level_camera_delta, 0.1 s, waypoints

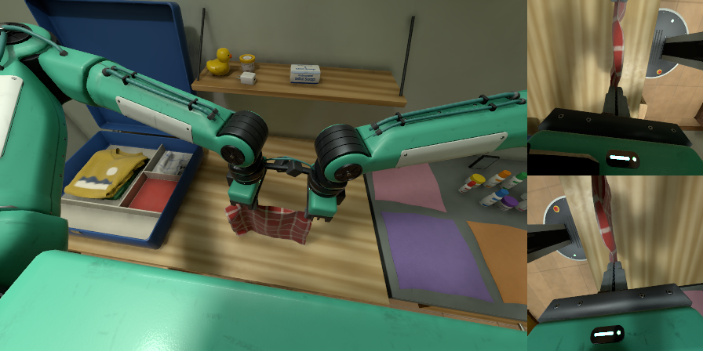R 112 431 224, -5 100 1, 16 -1 99, 2. L -26 423 245, 4 100 -1, -29 0 -96, 2. Base. Head 9 52. Camera 646, 0 79 62, 100 0 0

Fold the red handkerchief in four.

R500500500500500500498 L500501500499503500498 E499500
